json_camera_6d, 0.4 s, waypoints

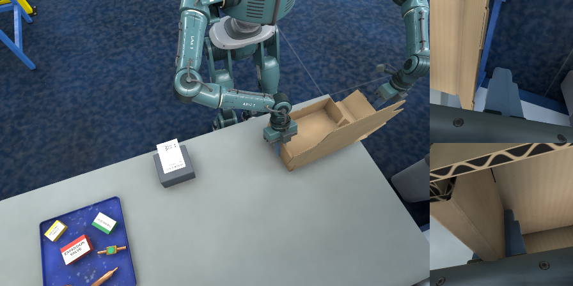R 247 30 920, 18 74 65, 92 -36 16, 9. L 634 -144 965, -10 50 86, 91 -30 28, 0. Base. Camera 876, -1 -42 -91
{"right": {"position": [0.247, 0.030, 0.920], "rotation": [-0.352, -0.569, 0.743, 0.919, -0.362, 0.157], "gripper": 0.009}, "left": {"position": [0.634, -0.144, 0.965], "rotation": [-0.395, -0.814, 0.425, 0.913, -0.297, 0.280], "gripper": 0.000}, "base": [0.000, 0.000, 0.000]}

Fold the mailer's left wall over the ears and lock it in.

{"right": {"position": [0.247, 0.033, 0.923], "rotation": [-0.348, -0.549, 0.760, 0.919, -0.361, 0.160], "gripper": 0.000}, "left": {"position": [0.633, -0.146, 0.965], "rotation": [-0.394, -0.814, 0.426, 0.913, -0.297, 0.278], "gripper": 0.000}, "base": [0.000, 0.000, 0.000]}
